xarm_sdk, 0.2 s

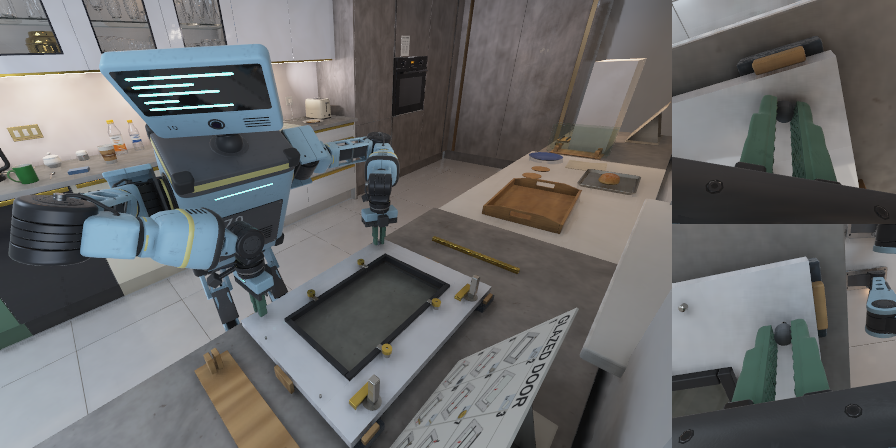R 366 -89 65, 0 0 -100, -99 -14 0, 13. L 320 377 58, -1 0 -100, 41 91 0, 13. Base. Camera 959 -261 610, -72 51 -47, 61 79 -5
right.set_servo_cartesian([366.3, -89.4, 65.4, -179.9, 0.1, -82.1])
right.set_gripper_position(101)
left.set_servo_cartesian([320.2, 377.5, 58.0, -179.7, -0.3, 155.8])
left.set_gripper_position(100)
base.move(0.0, 0.0, 0.0)

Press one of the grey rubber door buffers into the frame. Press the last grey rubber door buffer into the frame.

right.set_servo_cartesian([366.2, -89.5, 65.0, -179.8, 0.0, -82.0])
right.set_gripper_position(67)
left.set_servo_cartesian([320.4, 377.5, 58.5, -179.8, -0.3, 155.8])
left.set_gripper_position(66)
base.move(0.0, 0.1, 0.0)
